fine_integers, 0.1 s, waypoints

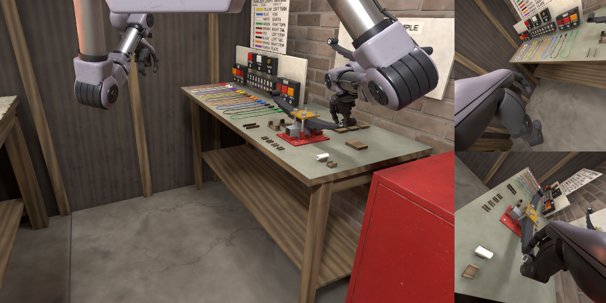R 383 -420 1010, 18 -25 -95, 90 43 6, 15, tips 15 25 124, 22 66 126, 5 43 68, -12 41 59, -28 39 54. L 441 300 1143, 0 0 -100, -100 1 0, 38, tips 15 -10 115, 24 -82 117, 5 -43 74, -11 -40 66, -27 -38 59. Base. Camera -671 -229 1353, 89 18 -41, 19 -98 -1
38326,-42042,100985,15323,23911,-1667,1454,1536,2521,12419,2216,6621,12601,500,4330,6758,-1152,4089,5944,-2752,3933,5352,44103,29952,114340,-22130,22281,-5,3786,1548,-1002,11493,2397,-8244,11666,500,-4332,7392,-1131,-4006,6585,-2711,-3787,5904,0,0,0

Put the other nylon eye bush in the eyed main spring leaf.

38091,-41884,100985,15571,24306,-1460,1371,1545,2650,12419,2258,6705,12605,500,4345,7296,-1154,3957,6485,-2753,3835,5792,44107,29997,114300,-22131,22281,-3,3763,1458,-1034,11542,2370,-8244,11669,500,-4311,7395,-1139,-4005,6594,-2741,-3783,5878,25,30,4
